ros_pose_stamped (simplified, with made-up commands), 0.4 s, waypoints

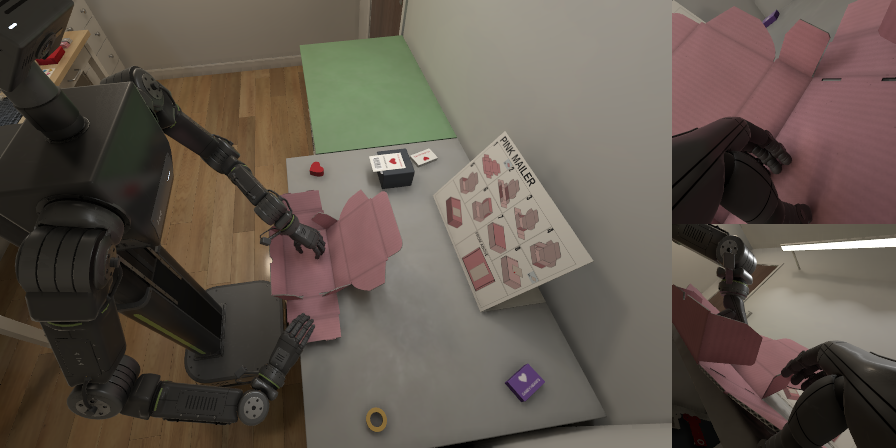R 357 -238 30, 47 60 -64, 40 51 77, 73, tips 13 -4 105, 18 82 105, 3 83 105, -11 83 102, -23 82 89. L 403 -3 15, 0 -1 -100, -91 42 0, 40, tips 12 -13 105, 18 -66 106, 3 -65 105, -11 -66 102, -23 -68 92. Base. Camera 443 -480 867, 6 56 -83, 99 -14 -3
right_pose: {position: {x: 0.3574, y: -0.2379, z: 0.0299}, orientation: {x: 0.295, y: 0.857, z: 0.400, w: 0.139}}
right_gripper: {position: 0.0734}
right_thumb: {thumb_x: 0.0134, thumb_y: -0.0036, thumb_z: 0.1048}
right_index: {index_x: 0.0180, index_y: 0.0818, index_z: 0.1054}
right_middle: {middle_x: 0.0033, middle_y: 0.0829, middle_z: 0.1055}
right_ring: {ring_x: -0.0107, ring_y: 0.0827, ring_z: 0.1025}
right_little: {little_x: -0.0233, little_y: 0.0820, little_z: 0.0889}
left_pose: {position: {x: 0.4026, y: -0.0032, z: 0.0151}, orientation: {x: 0.538, y: -0.843, z: 0.004, w: 0.001}}
left_gripper: {position: 0.0399}
left_thumb: {thumb_x: 0.0123, thumb_y: -0.0128, thumb_z: 0.1047}
left_index: {index_x: 0.0176, index_y: -0.0657, index_z: 0.1057}
left_middle: {middle_x: 0.0030, middle_y: -0.0649, middle_z: 0.1054}
left_ring: {ring_x: -0.0107, ring_y: -0.0658, ring_z: 0.1024}
left_little: {little_x: -0.0232, little_y: -0.0677, little_z: 0.0918}
base: {forward: 0.0000, left: 0.0000, turn_left: 0.000}

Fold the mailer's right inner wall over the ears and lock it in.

right_pose: {position: {x: 0.3598, y: -0.2104, z: 0.1026}, orientation: {x: 0.285, y: 0.860, z: 0.402, w: 0.132}}
right_gripper: {position: 0.0474}
right_thumb: {thumb_x: 0.0129, thumb_y: 0.0163, thumb_z: 0.1065}
right_index: {index_x: 0.0173, index_y: 0.0718, index_z: 0.1068}
right_middle: {middle_x: 0.0033, middle_y: 0.0777, middle_z: 0.1054}
right_ring: {ring_x: -0.0107, ring_y: 0.0778, ring_z: 0.1025}
right_little: {little_x: -0.0233, little_y: 0.0790, little_z: 0.0909}
left_pose: {position: {x: 0.4013, y: -0.0011, z: 0.0036}, orientation: {x: 0.541, y: -0.841, z: 0.000, w: 0.002}}
left_gripper: {position: 0.0432}
left_thumb: {thumb_x: 0.0173, thumb_y: -0.0102, thumb_z: 0.1055}
left_index: {index_x: 0.0168, index_y: -0.0636, index_z: 0.1057}
left_middle: {middle_x: 0.0025, middle_y: -0.0676, middle_z: 0.1065}
left_ring: {ring_x: -0.0107, ring_y: -0.0657, ring_z: 0.1024}
left_little: {little_x: -0.0231, little_y: -0.0686, little_z: 0.0919}
base: {forward: 0.0000, left: -0.0003, turn_left: 0.000}
